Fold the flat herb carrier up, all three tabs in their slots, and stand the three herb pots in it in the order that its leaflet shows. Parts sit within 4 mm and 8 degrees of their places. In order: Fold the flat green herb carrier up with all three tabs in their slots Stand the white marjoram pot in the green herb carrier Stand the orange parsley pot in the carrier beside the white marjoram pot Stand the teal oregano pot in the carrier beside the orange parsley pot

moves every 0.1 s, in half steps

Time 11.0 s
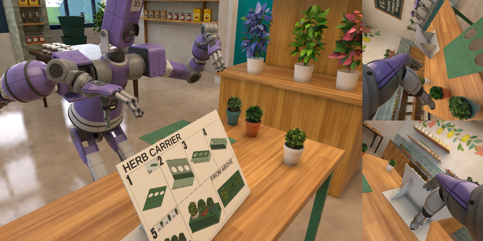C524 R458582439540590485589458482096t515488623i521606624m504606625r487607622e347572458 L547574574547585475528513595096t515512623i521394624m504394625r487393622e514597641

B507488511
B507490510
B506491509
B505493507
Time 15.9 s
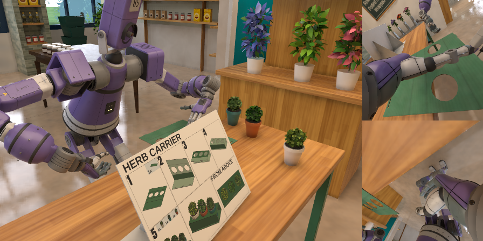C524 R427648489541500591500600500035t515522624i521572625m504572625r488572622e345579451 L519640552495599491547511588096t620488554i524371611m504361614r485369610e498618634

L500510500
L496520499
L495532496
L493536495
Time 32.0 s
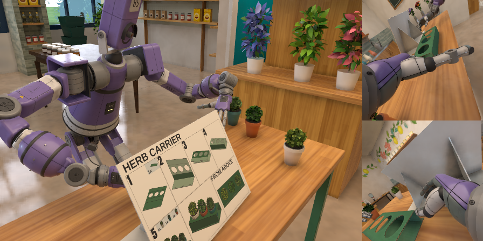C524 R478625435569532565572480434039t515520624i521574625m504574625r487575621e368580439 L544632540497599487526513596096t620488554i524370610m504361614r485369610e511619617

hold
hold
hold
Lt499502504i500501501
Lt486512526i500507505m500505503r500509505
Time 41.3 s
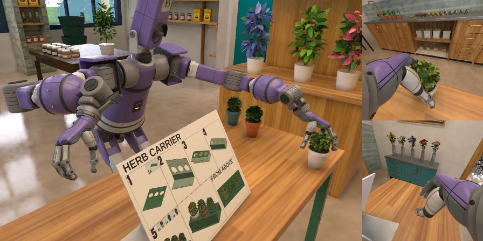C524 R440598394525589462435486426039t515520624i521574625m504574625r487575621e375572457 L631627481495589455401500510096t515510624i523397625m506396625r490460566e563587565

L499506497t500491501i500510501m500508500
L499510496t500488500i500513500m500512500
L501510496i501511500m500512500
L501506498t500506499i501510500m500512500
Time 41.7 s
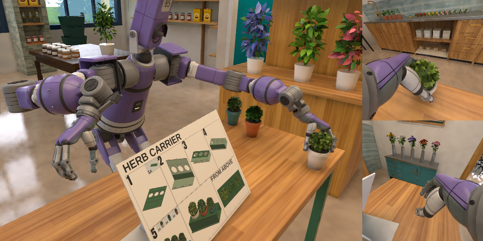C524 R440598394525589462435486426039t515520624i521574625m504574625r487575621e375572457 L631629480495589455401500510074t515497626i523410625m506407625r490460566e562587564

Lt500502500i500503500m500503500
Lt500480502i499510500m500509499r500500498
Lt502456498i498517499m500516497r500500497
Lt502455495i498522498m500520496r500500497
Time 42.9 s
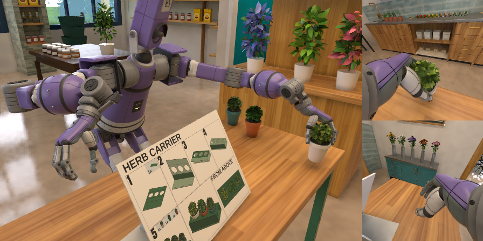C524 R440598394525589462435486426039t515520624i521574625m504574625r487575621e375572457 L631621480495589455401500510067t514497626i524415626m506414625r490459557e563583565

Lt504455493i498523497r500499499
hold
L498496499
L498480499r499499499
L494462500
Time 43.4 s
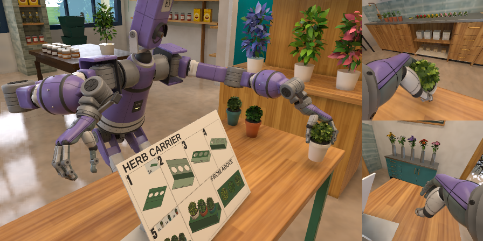C524 R440598394525589462435486426039t515520624i521574625m504574625r487575621e375572457 L631619480495589455401500510067t515497626i524415626m506414625r490458556e563582565

L468458501500502500500
L436462501500506500500
L414476504500508500500
L403488504500510500500
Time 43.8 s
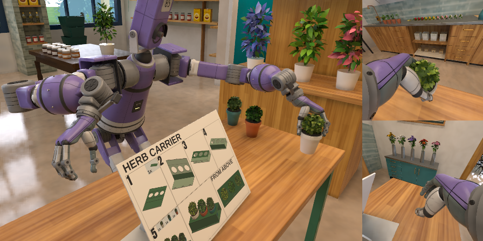C524 R440598394525589462435487425039t515520624i521574625m504574625r487575621e375572457 L618611480494589455401501514067t515497626i524415626m506414625r489457556e565581573

L397494502499510502500
L398496500499510502500e504504531
L396496502501512503500e503498527
L397496504501512503500e502500518
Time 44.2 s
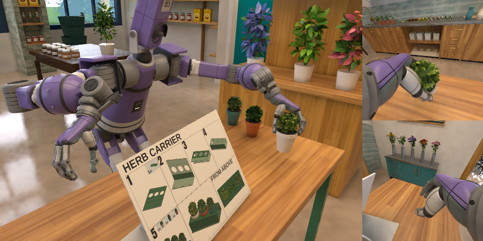C524 R440598394525589462435487426039t515520624i521574625m504574625r487575621e375572457 L596610480491589455402501521067t515497626i524415626m506414625r489457556e567582581

L397496502502510501500e500502511
L396496502502510501500e499502502
L398496500501510503500e499502496
L396496502499510502500e498502487
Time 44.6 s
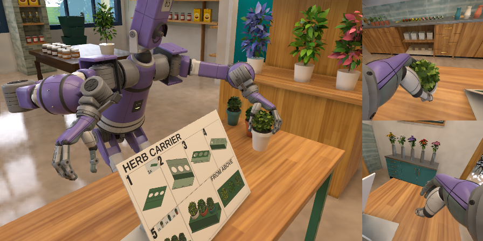C524 R440598394525589462435486426039t515520624i521574625m504574625r487575621e375571457 L573609481487589456404500528067t515497626i524415626m506414625r489457556e567583582

L398496500500510500500e499502485
L398494500502512501500e498500476
L396494500501512503500e495500466
L397496498501510503500e493500459
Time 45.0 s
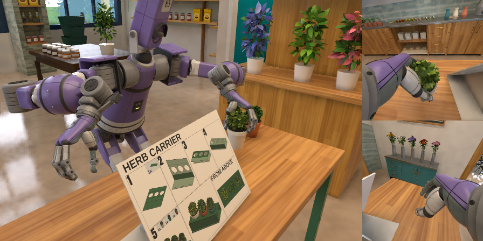C524 R440598394525589462435486426039t515520624i521574625m504574625r487575621e375572457 L550608481484589457407500536067t515497626i524415626m506414625r489457556e566583577

L403498493500510500500e491500452
L404498490500512500500e489500447
L401498486502514501500e483502439
L402498483500514500500e477500433
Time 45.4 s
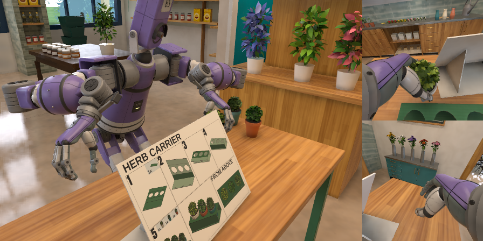C524 R440598394525589462435486426039t515520624i521574625m504574625r487575621e375571457 L529608479481589459410500543067t515497626i524415626m506414625r489457556e563584565

L406502478500514500500e473502431
L409502475502514501500e469500430
L411500471501514503500e463500430
L411502469499516502500e458500432
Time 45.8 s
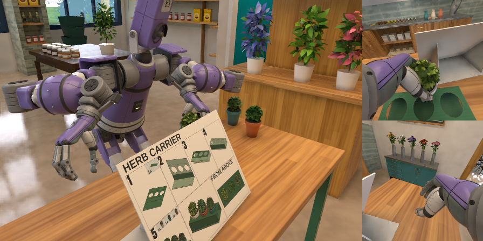C524 R440598394525589462435486426039t515520624i521574625m504574625r487575621e375572457 L508609473476589462415500553067t515497626i524415626m506414625r489457556e556584550

L416504468500516500500e458500439
L421502470500514500500e459500443
L438502476500510500500e467500456
L460500486498506499500e476500472
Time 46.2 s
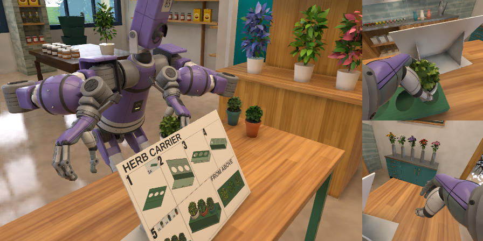C524 R440599394525589462435486426039t515520624i521574625m504574625r487575621e375572457 L491610467473589465421500561067t515497626i524415626m506414625r489457556e547584537

L481498493497504501500e491498490
L494498498499502502500
hold
hold
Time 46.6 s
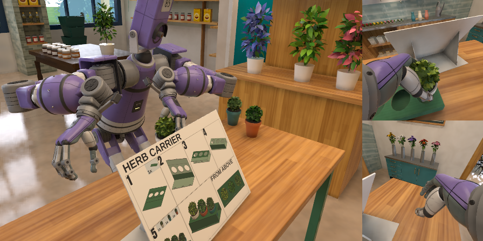C524 R440598394525589462435486426039t515520624i521574625m504574625r487575621e375572457 L489609466472589465422500562067t515497626i524415626m506414625r489457556e546584536

L504518499
L509538499t504456493i497523497m500520497
L507554498
L504560499
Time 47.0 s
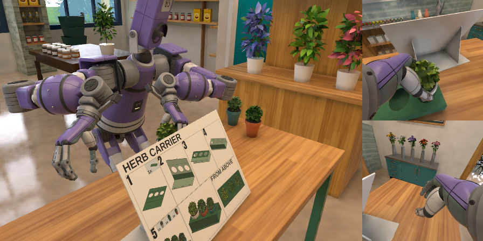C524 R440598394525589462435486426039t515520624i521574625m504574625r487575621e375572457 L490617466472589465422500562067t516497626i523415626m505414625r489457556e547588538

L499554502e501526509
L499542502
L500532500
L502524501
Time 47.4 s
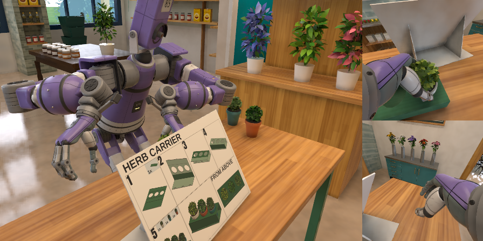C524 R440598394525589462435487426039t515520624i521574625m504574625r487575621e375572457 L490627466472589464422500562067t516497626i523415626m505414625r489457556e547594539

hold
hold
L500504500t501456493m501520496
hold
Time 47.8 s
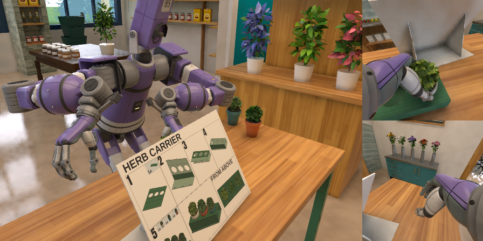C524 R440598394525589462435486426039t515520624i521574625m504574625r487575621e375572457 L490628466472589464422500562067t517497626i523415626m505414625r489457556e547594540

Lt500466496i498518498m501515497
L500500500t500488501i499506500m500505500
L500498500t500501500i500499500m499500500
Li500499500m499499500
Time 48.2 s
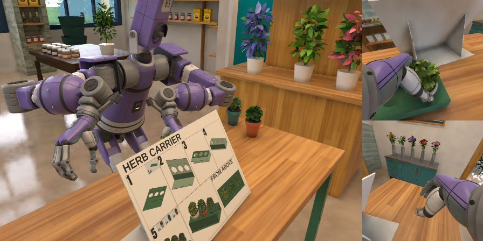C524 R440598394525589462435486426039t515520624i521574625m504574625r487575621e375572457 L490628466472589464422500562070t516499626i524414626m505413626r489457556e547594539

L502496501t501501500i500498500m500498500
L506484506t500501501i500498500m500498500
L512466515t500506500i500492500m500493500r500501502
L519446524t499511498i500485500m500484500r500501505e521466514
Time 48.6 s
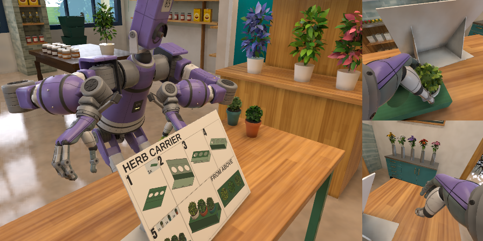C524 R440598394525589462435487425039t515520624i521574625m504574625r487575621e375572457 L492623468472589464422500562080t516503626i524408626m505408626r489458557e548593541

L525432530t499512496i500488500m501486500r501503506e527456520
L528424535t499507498i500493499r501502506e524454521
L534424537500498500500i500498499r501501505
L551432535502494501500r500500504
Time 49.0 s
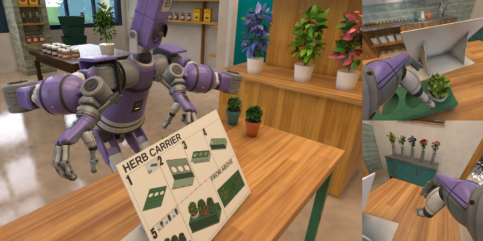C524 R440598394525589462435487425039t515520624i521574625m504574625r487575621e375572457 L499606476472589464421500561096t515512623i524397625m506396626r490460564e554583546

L569446533504490501500t500498501
L582462533503488503500
L589472531502484505500e536484574
L594478535503482503500
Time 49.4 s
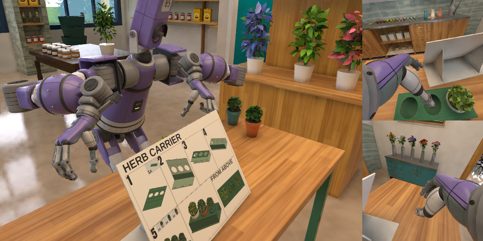C524 R440598394525589462435487425039t515520624i521574625m504574625r487575621e375572457 L517598483473589462415496552096t515510624i524397625m506396626r490460566e562579560

L590480538503482503500
L589484542501484503500
L588484546502484501500
L585488553502482501500e511488582
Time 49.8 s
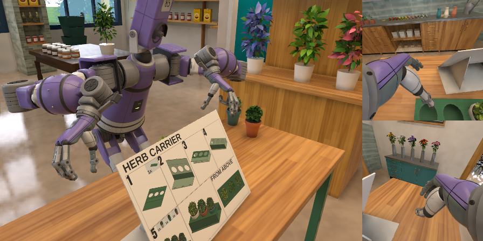C524 R440598394525589462435487425039t515520624i521574625m504574625r487575621e375571457 L537594493477589461409494541096t515510624i524397625m506396626r490460566e566578577

L583492559502480501500
L580496562502482501500
L577500565502482501500
L571504569503482499500
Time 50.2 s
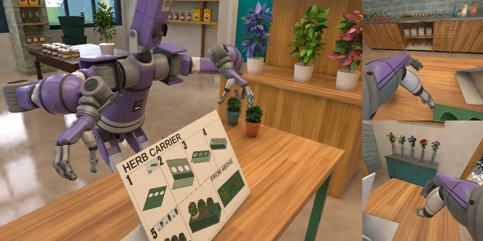C524 R440598394525589462435487425039t515520624i521574625m504574625r487575621e375571457 L555594507482589459404493527096t515510624i524397625m506396626r490460566e567577597

L568508573503482499500
L565510576503482499500
L561514579503482497500
L554516581503482497500
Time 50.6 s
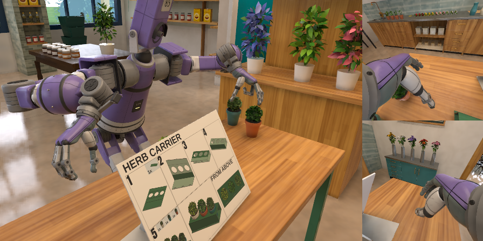C524 R440598394525589462435487425039t515520624i521574625m504574625r487575621e375571457 L569596524489590458401494514096t515510624i524397625m506396626r490460566e562577616

L553518584503482497500
L548520587504482495500
L542520587504482495500
L538522585504484495500
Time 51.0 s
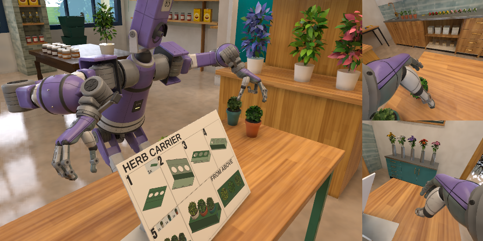C524 R440598394525589462435487425039t515520624i521574625m504574625r487575621e375571457 L579601543497591459400497501096t515510624i524397625m506396626r490460566e552573635

L532520579502486494500
L523516561501488496500e457482544
L516510539503492499500e474494527
L509504518e490502511
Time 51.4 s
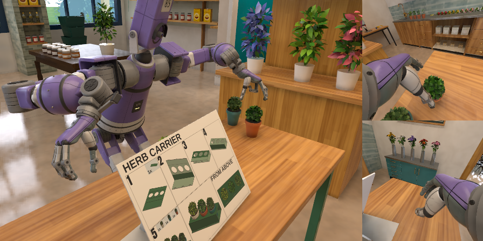C524 R440598394525589462435487425039t515520624i521574625m504574625r487575621e375572457 L584604555502592461400500493096t515510624i524397625m506396626r490460566e542569646

L502502505e497500501
hold
L500500500500498500500
hold
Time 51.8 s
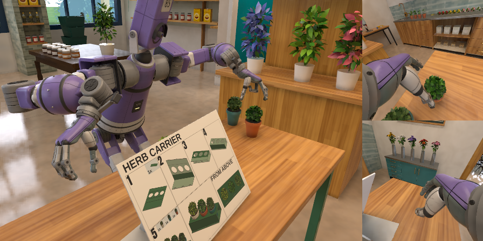C524 R440598394525589462435486426039t515520624i521574625m504574625r487575621e375572457 L584604555503592461400500493096t515510624i524397625m506396626r490460566e542569646

hold
L499516496
L500534489
L500552483
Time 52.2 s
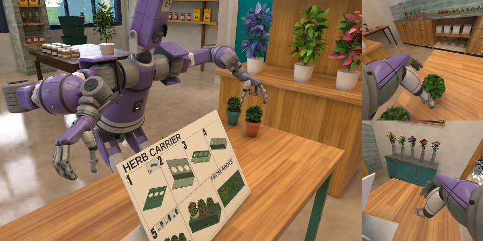C524 R440598394525589462435486426039t515520624i521574625m504574625r487575621e375572457 L584609553503592461400500493096t515510624i524397625m506396626r490460566e543569645

L500566477
L500570477
L499566478
L500552483
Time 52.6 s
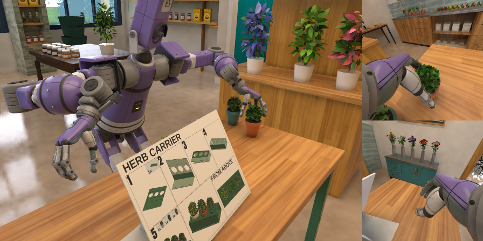C524 R440598394525589462435486426039t515520624i521574625m504574625r487575621e375572457 L584624548502592461400499493096t515510624i524397625m506396626r490460566e547572641

L500536487
L500518494
hold
L500500500
Lr500500501
Lt500496501i500505501m500502500
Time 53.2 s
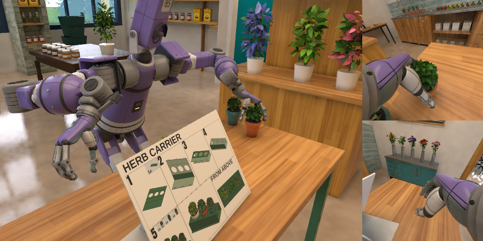C524 R440598394525589462435486426039t515520624i521574625m504574625r487575621e375572457 L584627547503592461400500493096t515510624i524397625m506396626r490460566e549574639

L501506498t500491501i500511501m500508500
L501510496t500487500i500514500m500511499
L501510496t499489500i500511500m500511500
L499506496t499491500i500510500m500512500
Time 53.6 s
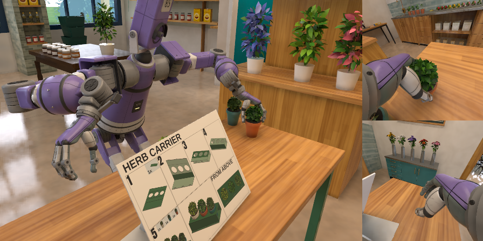C524 R440598394525589462435486426039t515520624i521574625m504574625r487575621e375572457 L585629547503592461400500493072t515496625i524410625m506408625r490460566e549575639

L499504497t500498500i500502500m500502500
Lt501480499i499510500m500507499r500500498
Lt503461495i498518499m500515498r500500497
L500500500t503452490i498524498m500521496
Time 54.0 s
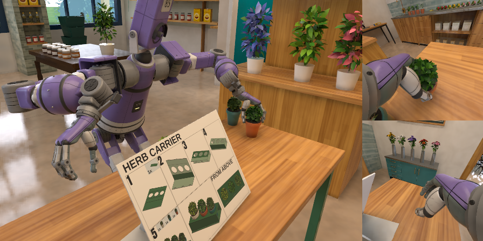C524 R440598394525589462435486426039t515520624i521574625m504574625r487575621e375572457 L584629546503592461400500493067t516494625i524412625m506411625r490460564e550575638

L500492500t503454490r500500497
L500482500t503453488i498528497m499524496r500500497
L500470500r500500497
L500464500m499524495r500500497
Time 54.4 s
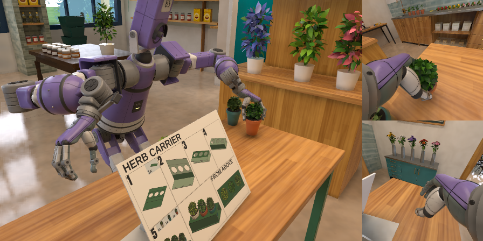C524 R440598394525589462435486426039t515520624i521574625m504574625r487575621e375572457 L584624547503592461400500493067t515493625i524412625m506411625r490460561e549574639

L500468500m500524495r500499497
L500476500
L500486500t503458490i498524497m500521496r500499497
Lt503462493i498522498m500519497r500499498
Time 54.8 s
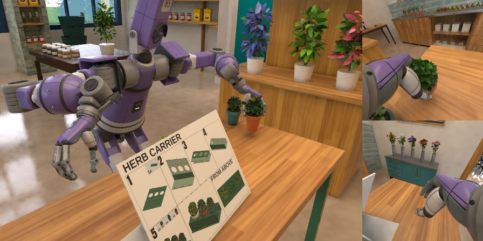C524 R440598394525589462435486426039t515520624i521574625m504574625r487575621e375572457 L584620546503592461400500493067t515494625i524412625m506411625r490459557e549574639

Lt503465494i498520498m500517497r500499498
Lt503470496i498517499m500514498r500499499
L500496500t502475498i498514500m500512499r500499499
L499482497500502500500t502474497i498515499
L493466489500504500500t503467496i498519499m500515498
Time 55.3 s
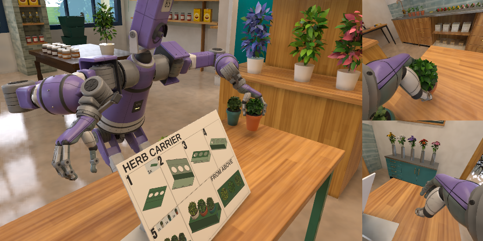C524 R440598394525589462435486426039t515520624i521574625m504574625r487575621e375572457 L584619546502592461400500493068t515494625i524412626m506411625r490457556e549573639

L477464464500510500500t504454490i498525497m500521496
L461468437500516500500t504452488i498526496m500523495
L451474423500522500500t504451487i498528496m500524495e541520438
L449476416500524500500e542516428
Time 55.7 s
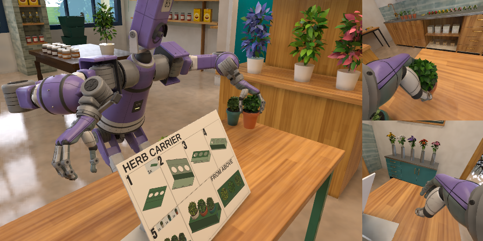C524 R440598394525589462435486426039t515520624i521574625m504574625r487575621e375572457 L576612534498592461400500505067t515494625i524413625m506412625r490457556e556577630

L447478416500524500500
L447480416500524500500t504453488i497527496m499523495
L446480418498524499500t504459491i497523497m499520496
L446478418498524499500t503466495i498519499m500516498
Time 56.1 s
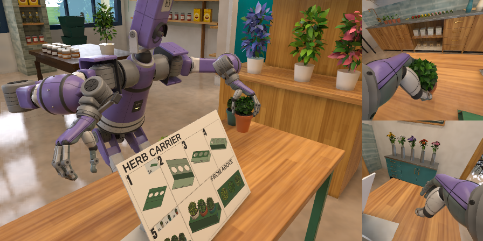C524 R440598394525589462435486426039t515520624i521574625m504574625r487575621e375571457 L564608516491592462403500523067t515494625i524413625m506412625r490457556e564581611

L446480418500524500500t503473497i499516499m501513499e519502405
L444480417500524500500t502477498i499514499m501510499e515498410
L441482422498524499500t502479498i499513499m500510499e507498413
L433486426498524499500t502470496i498517499m500514498e503500414
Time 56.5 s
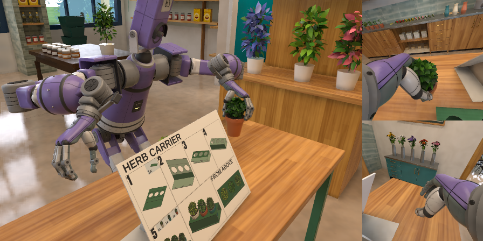C524 R440598394525589462435486426039t515520624i521574625m504574625r487575621e375571457 L552604497484592464409500540068t516495624i524413625m506411625r490457556e567581591

L429492437500522500500t503456490i498524497m500521496r500500501e497500418
L424496446499520502500t504451488i498527497m500523495e492502425
L418502456497520501500t504450487i498528496m500524495e488502432
L411508469498518499500
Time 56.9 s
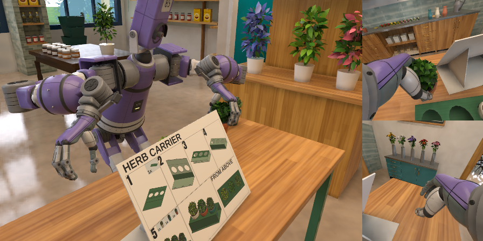C524 R440598394525589462435486426039t515520624i521574625m504574625r487575621e375572457 L534603485478592467416500555067t515494624i524413625m506412625r490457556e566581574

L410514485500514500500t504452488i497527496r500500499
L408520495500514500500t503458491i497524497m499520496
L413520499500512500500t503464494i498520498m500517497
L417518501499512502500t502472497i498517499m500513498
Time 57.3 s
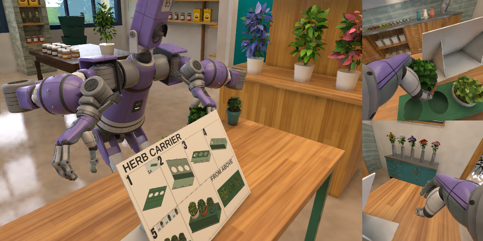C524 R440598394525589462435486426039t515520624i521574625m504574625r487575621e375572457 L514607483476592470422500563067t516494625i524413625m506412625r490457556e562584561

L439514500499508502500t502476498i499514500m500511499e484504462
L460510501500506500500t501479499i499513500m500510499
L480504502t502472497i499516499m500512498
Lt503458491i498523497m500519496r500500501
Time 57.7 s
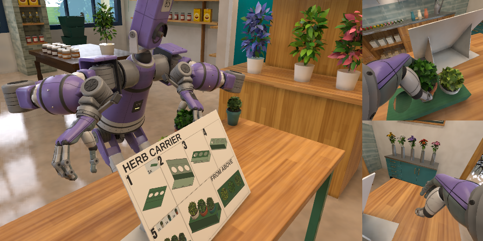C524 R440598394525589462435486426039t515520624i521574625m504574625r487575621e375572457 L504610483474592470425500567068t515495625i524413626m506412625r490457555e559585555

Lt504450487i497527496m500523495
Lt504449487m500523495
L502502501
L506516500i498527496r500500499
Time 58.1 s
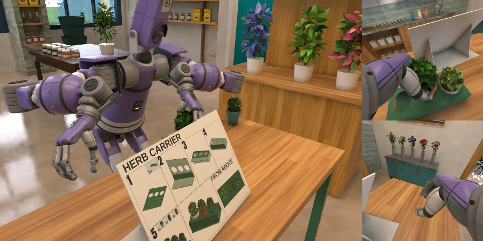C524 R440598394525589462435486426039t515520624i521574625m504574625r487575621e375572457 L505610483474592470426500567066t515494625i524413625m506412625r490457556e559585555

L510534501t504454489i498525497m500521496
L508550501t503460493i498522498m500518497
L502558501t502465494i498519498m500515497
L500556500t502469496i498517499m500514498e498528512
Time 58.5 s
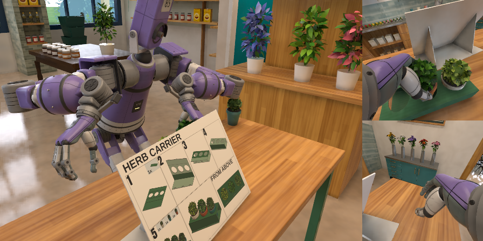C524 R440598394525589462435487426039t515520624i521574625m504574625r487575621e375572457 L506622483474592471426500567067t515495625i524413625m506412625r490457555e559592559

L500544500t502471496m500513498e499520510
L500530500i499516499e497516508
L499522502t502466495i499519498m500515498e498512506
L499512502t503458492i498523498m500519497
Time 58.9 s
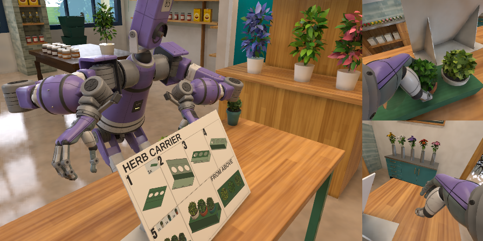C524 R440598394525589462435486426039t515520624i521574625m504574625r487575621e375571457 L506628483474592470426500567067t516495624i524413625m506412625r490457555e559596560

Lt503456490i498524497m500520496
hold
Lt502456491
L500504500t501467496i498518499m500515498
L500502500t500489500i499506500m500505500
L500498500t500501500i500499500m500499500
Lt500501500i500499500m500499500
L500496500t500501500i500498500m500498500
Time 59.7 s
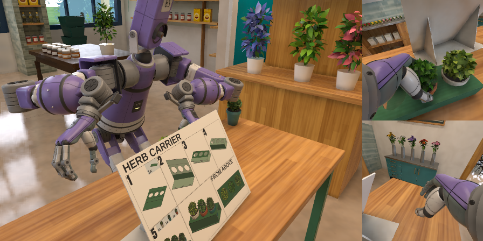C524 R440598394525589462435486426039t515520624i521574625m504574625r487575621e375572457 L506628483474592470425500567071t516498624i524411626m506411625r490457555e559596560

L502482505t500501500i500498500m500498500
L506462508t500505500i500494500m500495500r500501502
L511438510t500509500i500489500m500490500r500501505
L516418514t500512499i499490500m500486500r500503506e515446505
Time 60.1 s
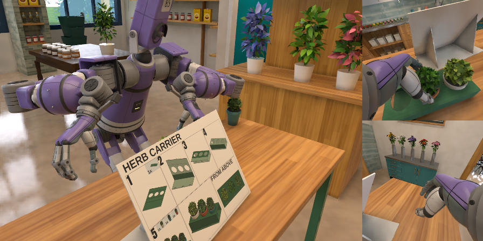C524 R440598394525589462435486426039t515520624i521574625m504574625r487575621e375572457 L508617485474592470425500567087t515504624i524402626m506403626r490458559e560592561

L521412520504500501500m500490500r500502506
L529418527506500500500i500496500m500496500r500501505
L553444542511502500500t500501500r500500504
L573474553516502502500
